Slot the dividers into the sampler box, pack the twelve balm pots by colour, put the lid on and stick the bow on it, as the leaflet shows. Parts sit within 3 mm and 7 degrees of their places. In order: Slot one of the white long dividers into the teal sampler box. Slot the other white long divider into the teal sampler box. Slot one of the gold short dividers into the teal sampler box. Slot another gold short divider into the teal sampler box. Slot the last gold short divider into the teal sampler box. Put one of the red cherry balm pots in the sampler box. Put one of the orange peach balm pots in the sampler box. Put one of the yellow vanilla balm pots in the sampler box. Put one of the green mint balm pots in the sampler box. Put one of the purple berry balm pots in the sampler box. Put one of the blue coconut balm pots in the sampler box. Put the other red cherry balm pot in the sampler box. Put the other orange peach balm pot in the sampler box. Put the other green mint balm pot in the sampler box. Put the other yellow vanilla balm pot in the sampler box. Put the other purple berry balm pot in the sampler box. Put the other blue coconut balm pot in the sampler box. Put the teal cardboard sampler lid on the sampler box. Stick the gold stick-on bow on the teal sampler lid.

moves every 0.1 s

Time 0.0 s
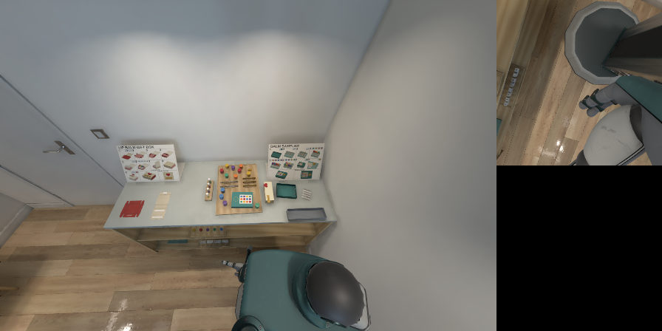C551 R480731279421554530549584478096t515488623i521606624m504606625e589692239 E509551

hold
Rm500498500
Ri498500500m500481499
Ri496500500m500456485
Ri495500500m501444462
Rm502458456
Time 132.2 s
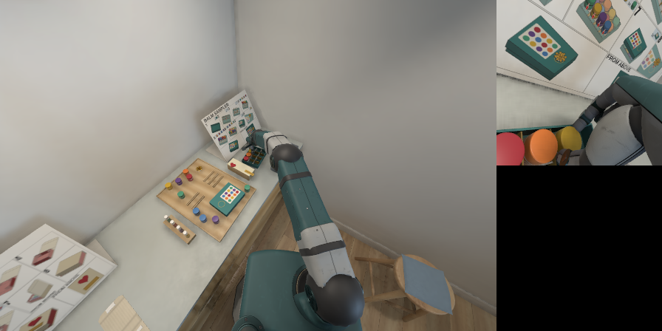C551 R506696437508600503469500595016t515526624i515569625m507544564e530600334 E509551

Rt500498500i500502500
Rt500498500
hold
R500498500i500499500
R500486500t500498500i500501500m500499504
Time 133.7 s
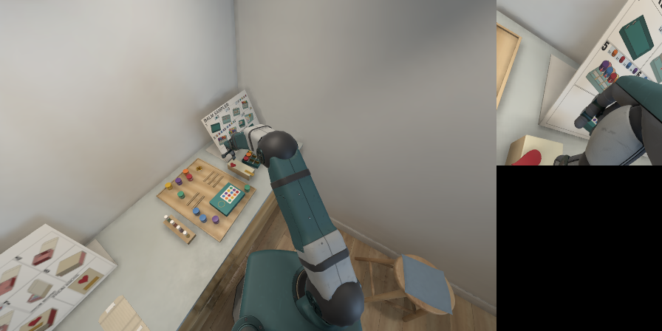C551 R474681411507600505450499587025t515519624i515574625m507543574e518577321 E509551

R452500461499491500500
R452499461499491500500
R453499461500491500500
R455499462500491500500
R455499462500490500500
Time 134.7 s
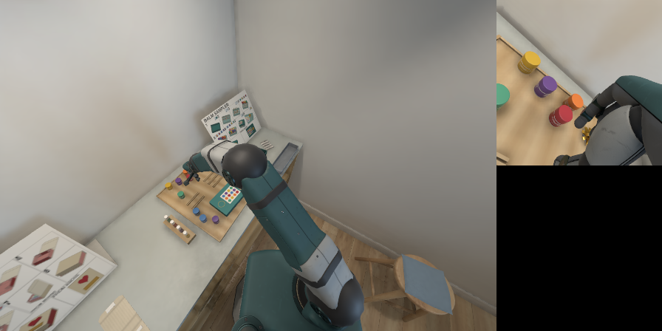C551 R428681373505600506424500565025t515519624i515574625m507543574e499573305 E509551

R454500461499490500500
R457504463499491500500
R463509467500493500500
R477517480500496501500
R491521491
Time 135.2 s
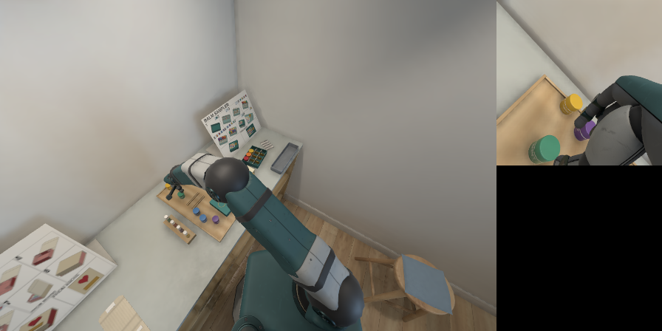C551 R411686359504600506417500556025t515519624i515574625m507543574e490577299 E509551

R499516498
R500506499500500500500
hold
hold
R500507500
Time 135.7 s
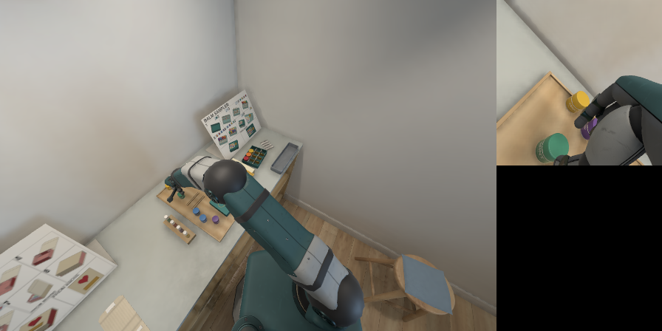C551 R411688358504600506417500555025t515519624i515574625m507543574e488580300 E509551

R499513500
R500516499
R500512500t500505500i500497500
R501508500
R500504500i500497500
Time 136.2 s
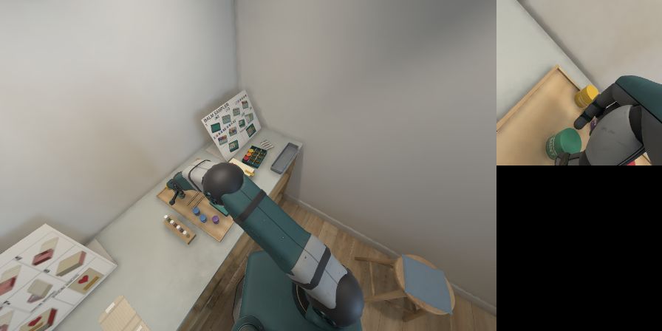C551 R411695358504600506417500555020t515523624i515572625m507543574e487584301 E509551

Rt500503500i500497500
Rt500503500i500497500
Rt500503500i500497500
Rt500503500i500497500
R500497500t500501500i500499500
R501485500t500504499i501496499m500500498
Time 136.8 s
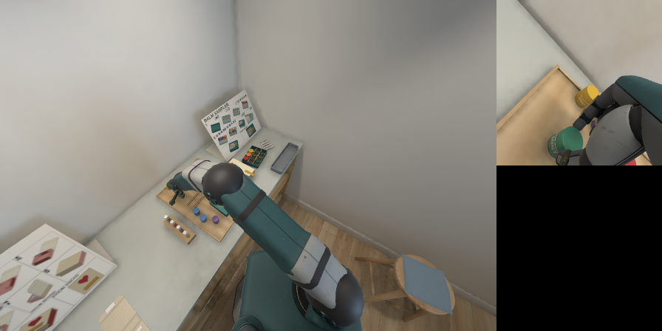C551 R411695358504600506417500555016t515525624i515570625m507543574e487584301 E509551

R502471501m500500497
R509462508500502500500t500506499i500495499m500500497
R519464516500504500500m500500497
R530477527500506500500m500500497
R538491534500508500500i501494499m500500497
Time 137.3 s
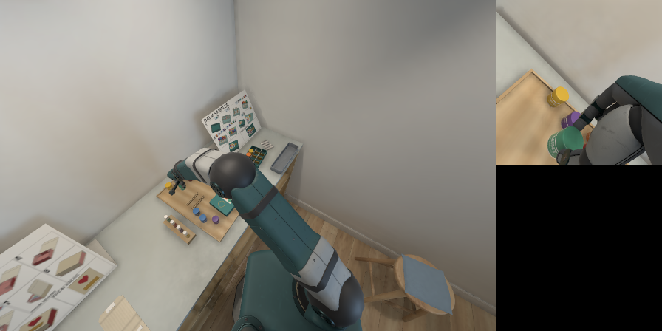C551 R418680364504600506420500560015t515527624i515570625m507543569e493573300 E509551

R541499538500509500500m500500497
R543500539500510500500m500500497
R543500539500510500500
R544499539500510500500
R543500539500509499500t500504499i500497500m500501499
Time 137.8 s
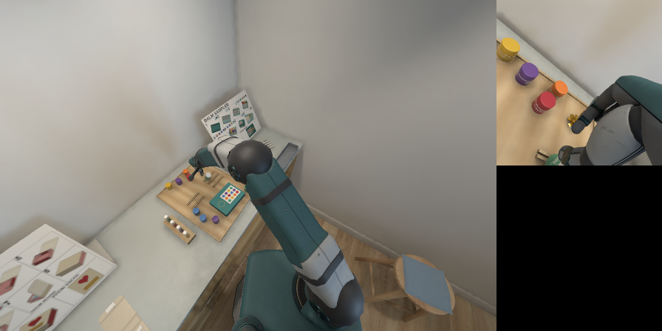C551 R439679383504600505431500572008t515531623i516564624m507543566e503572308 E509551

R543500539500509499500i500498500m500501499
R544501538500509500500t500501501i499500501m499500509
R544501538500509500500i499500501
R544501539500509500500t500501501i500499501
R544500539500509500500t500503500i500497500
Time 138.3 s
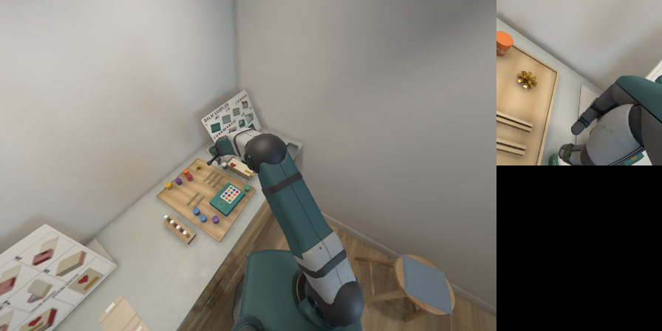C551 R460680402506600504444500583006t515532624i515564625m506543574e512575316 E509551

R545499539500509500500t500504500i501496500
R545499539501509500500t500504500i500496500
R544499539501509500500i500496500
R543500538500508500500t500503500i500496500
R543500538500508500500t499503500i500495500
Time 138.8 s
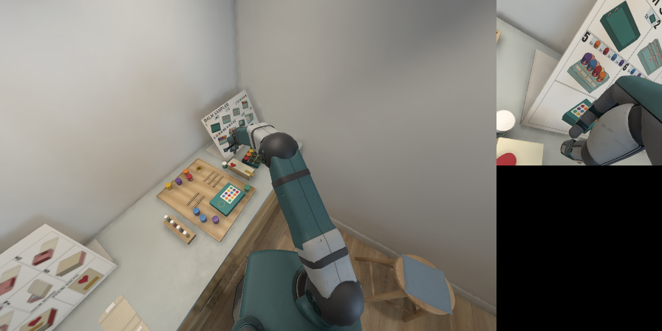C551 R482679421506600502457500590000t516537624i516558625m506543574e521582324 E509551

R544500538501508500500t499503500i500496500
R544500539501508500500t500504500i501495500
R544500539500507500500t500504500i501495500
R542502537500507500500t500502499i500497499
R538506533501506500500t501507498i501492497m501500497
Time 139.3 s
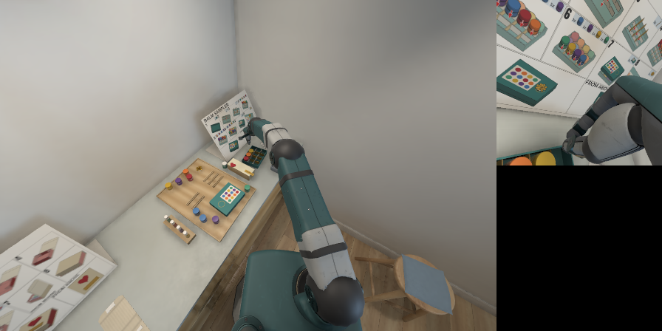C551 R504680440507600501470501595000t515541625i517553626m506543574e530596332 E509551

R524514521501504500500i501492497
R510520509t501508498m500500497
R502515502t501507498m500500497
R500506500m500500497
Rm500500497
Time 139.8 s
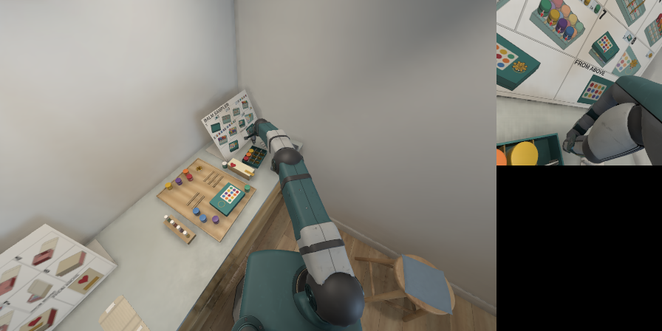C551 R510686446507600501474500596000t515542624i517552625m506544570e533607335 E509551

Rm500500497
R499498499i501493498
R495491495500501501500t500500499i500500499m500499500
R488484489500502503500t500487500i499512500m500500504
R476486480500503506500t501481500i499520500m500500506
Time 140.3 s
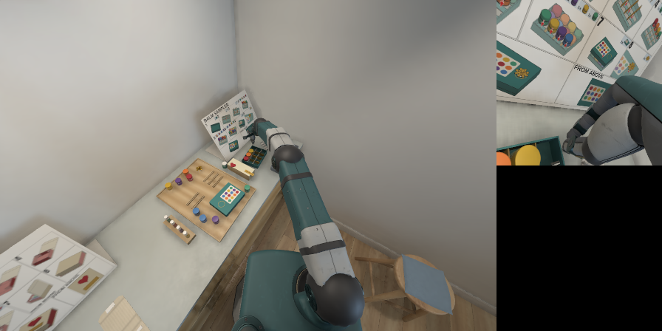C551 R507683444505600502475499597000t515539624i516554625m506543568e531601334 E509551

R466494472499505508500t500480500i499520500m500500506
R460499468498505509500t500487500m500500502
R459500467498505509500m500500502
R459500467498505509500
R459500467498505510500
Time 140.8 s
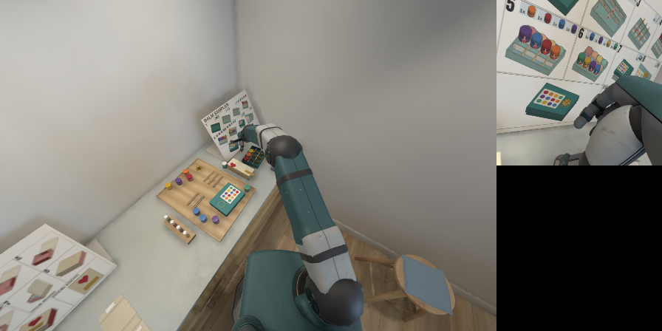C551 R488681429490599500483498599024t515520624i515574625m506543574e524586327 E509551

R458500467498505510500
R458502466497504509500
R461506468497503508500
R466511472498503508500
R478519482
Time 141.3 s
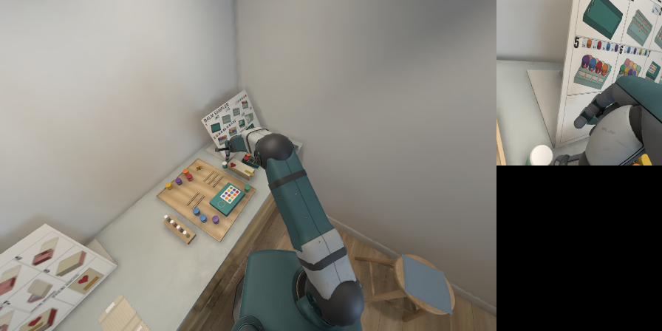C551 R468683413474597498491499600025t515519624i515574625m506543574e516580322 E509551

R491523492499501502500
R498517498
hold
hold
hold
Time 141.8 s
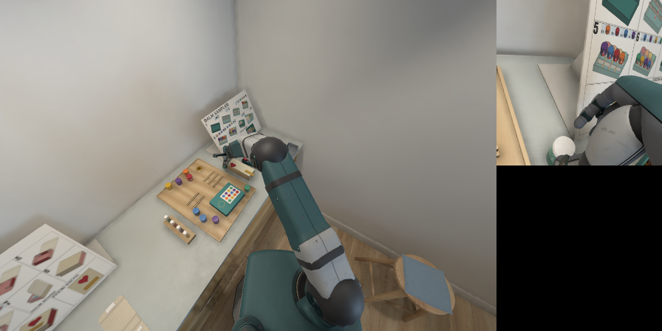C551 R465690411472596498492500600025t515519624i515574625m506543574e514584323 E509551

R500507502
R499514503
R499517502
R500516501
R500515500
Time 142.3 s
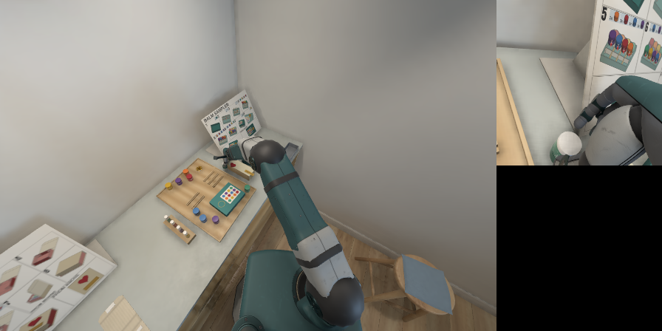C551 R465696412473596497491500600025t515519624i515574625m506543574e514588324 E509551

R501514500t500506500i500496500
R500510500
R500506500i500496500
Rt500504500i500496500
Rt500504500i500496500
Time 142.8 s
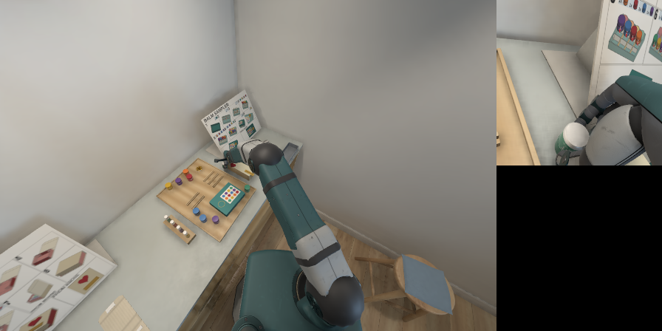C551 R465700412473596498491500600016t515525625i515569625m506543574e513592325 E509551

Rt500499500i500501500
Rt500503499i500497499m500500499
R500498500m500500497
R500488500t500504499i500496499
R500477500m500500497
R500469499500499500500m500500497
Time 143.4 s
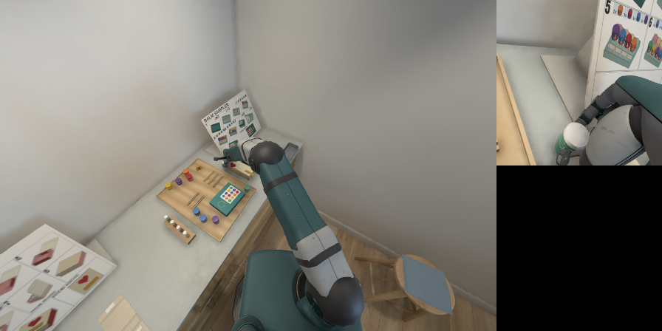C551 R465696412472596498491500600016t515526624i515569625m507543571e514588324 E509551

R498469497501497499500
R491479491503492496500m500500498
R484492484506487494500
R481499480507484492500
R480499480508483492500
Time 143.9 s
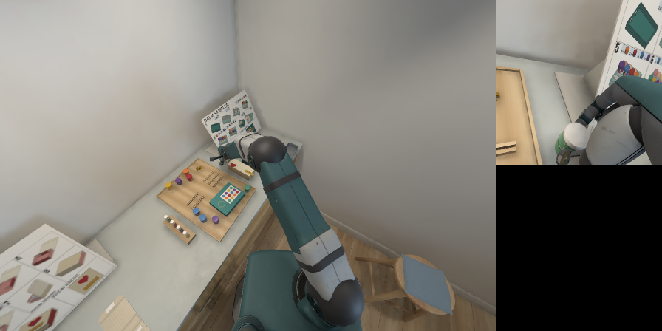C551 R460687406480598501475494597016t515526624i515569625m507543569e512581320 E509551

R480499480508483492500
R479500479508483492500
R479500479508483492500
R480500478509484493500
R480500478509484493500
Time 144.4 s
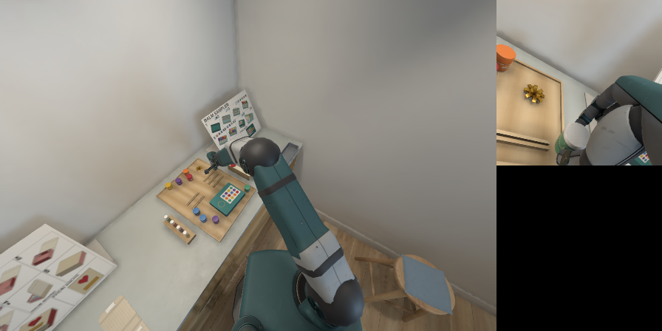C551 R450687397493599512447486583016t515526624i515569625m507543569e507578315 E509551

R480501479509484493500
R479500479509483492500
R480500479509484492500
R480500478510484493500
R480501479510484493500
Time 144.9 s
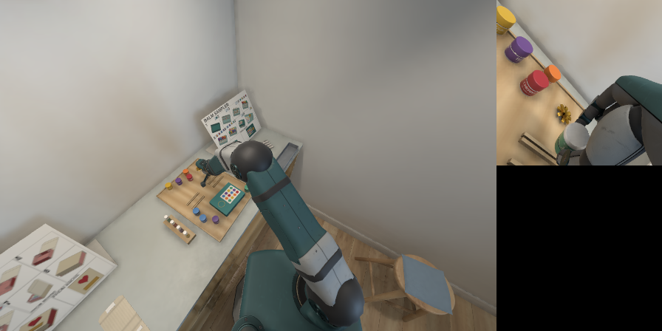C551 R441687387500596527423483562016t515526624i515569625m507543569e502576310 E509551

R480501479510484493500
R481501478510484493500
R481501478511484493500
R481501478511484493500
R481501478511485494500
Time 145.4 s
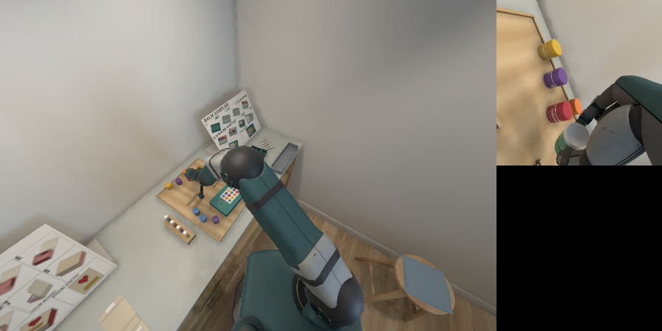C551 R431688377502589546407485534016t515526624i515569625m507543569e497576305 E509551

R481500479511485494500
R481501478511485494500
R481501478512485494500
R482502478512485494500
R482502478512485494500
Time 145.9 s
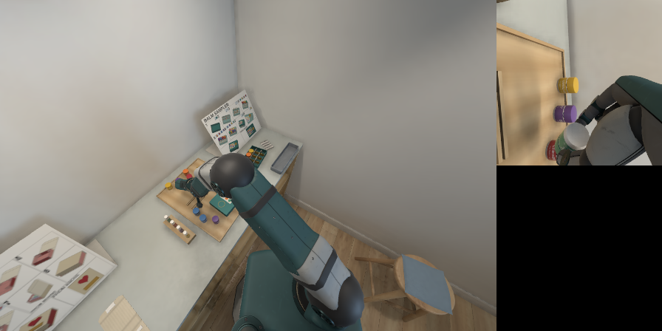C551 R422688368498579562401490509016t515526624i515569625m507543569e492576301 E509551

R482504479512485494500
R483508480512486495500
R489517487508491497500
R495525494
R498518498
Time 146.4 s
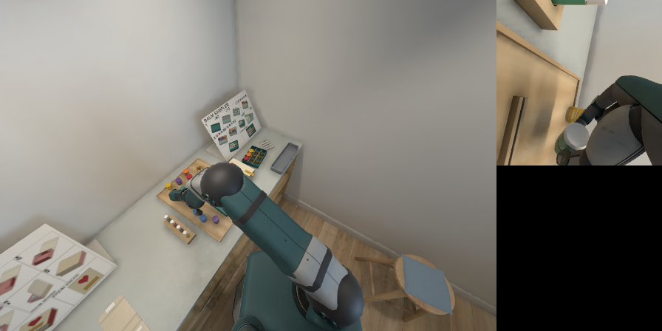C551 R415694360490567574401500487016t515526624i515569625m507543569e486582299 E509551

R500508499
R500500499
hold
R500500500
R500504499498500499500
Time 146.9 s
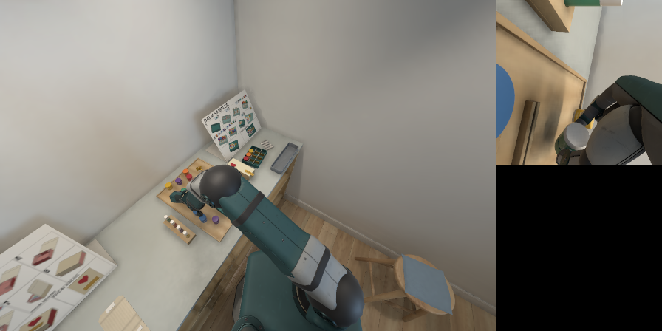C551 R414696360490567574401500487016t515526624i515569625m507543569e485583299 E509551

R500508498496502499500
R499508497491505499500
R499505496486507499500
R498501497484510499500
R498499500484511500500
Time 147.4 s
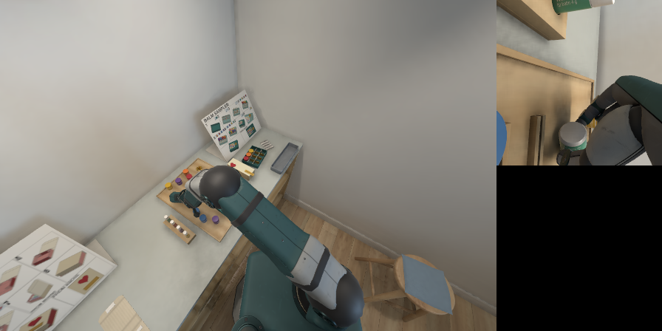C551 R414699358498579561400500497015t515526624i515569625m507543569e485584299 E509551

R497498502484512501500
R497498502485512501500
R497499502485513501500
R497499503486514502500
R497499504487514503500
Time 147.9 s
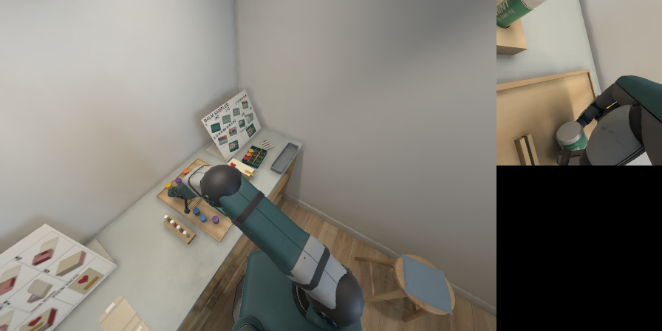C551 R413699358507592537402500519015t515526624i515569625m507543569e486584300 E509551

R497499504487514503500
R498499503488515504500
R498499503488515505500
R498499503489515505500
R499500503490515505500
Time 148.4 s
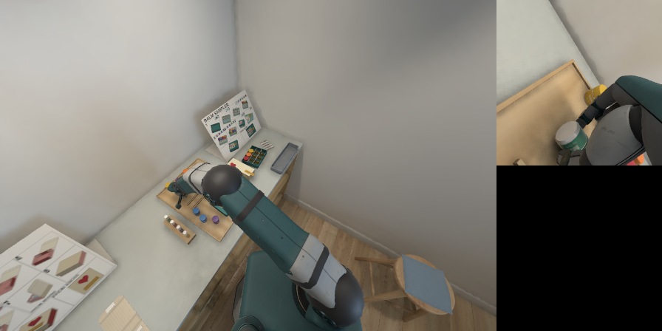C551 R412699359507599515410500545015t515526624i515569625m507543569e486586302 E509551

R499500503490516506500
R499500503490516506500
R499500504491516507500
R500500504492516507500
R501500503492516508500
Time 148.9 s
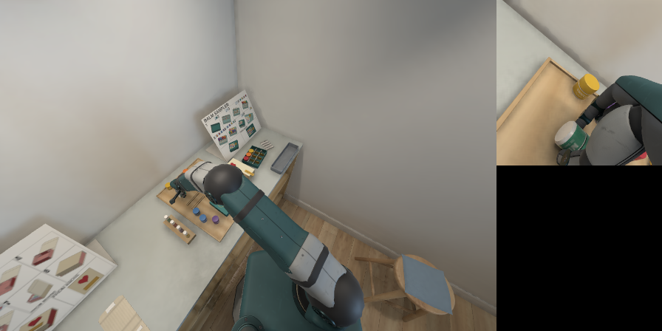C551 R411699360497600497427500568015t515526624i515569625m507543569e486588303 E509551

R501500503492516508500
R500500503493515509500
R500501503493515509500
R501501503493515510500
R502501503494515511500
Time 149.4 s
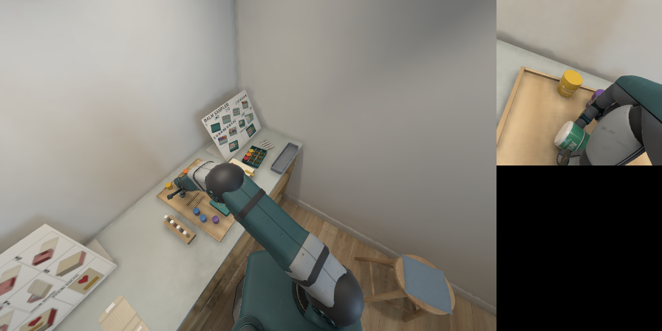C551 R410699361481598488446500584015t515526624i515569625m507543569e487588304 E509551

R502500503494515512500
R502500503494515512500
R502501502495514513500
R503502502496513513500
R503502502496512514500
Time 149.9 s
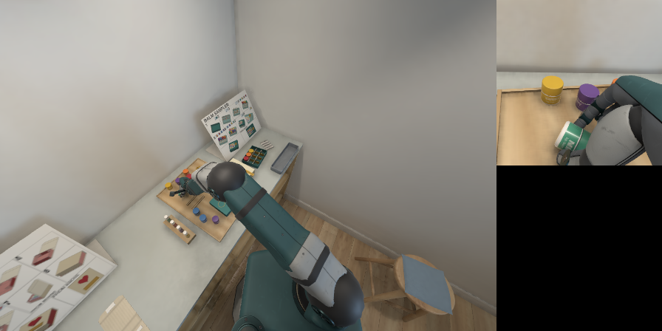C551 R410699362455588487471499596015t515526624i515569625m507543569e488588305 E509551

R503502501496512515500
R502502501497511516500
R502502501497510516500
R502502501498508513500
R502501500498506510500
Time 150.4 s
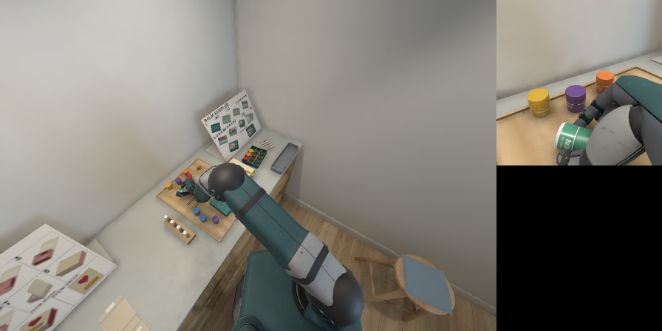C551 R410700363432573493490500599015t515526624i515569625m507543569e488590306 E509551

hold
R500500500500501502500
hold
hold
R499497500501496493500
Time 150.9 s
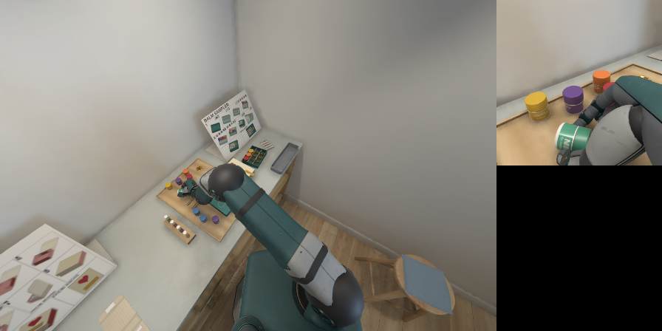C551 R411700363428570495493500600015t515526624i515569625m507543569e487591306 E509551

R498495501502492486500
R497494501503489482500
R497496500504487481500
R497495500505485482500
R497496500506484483500
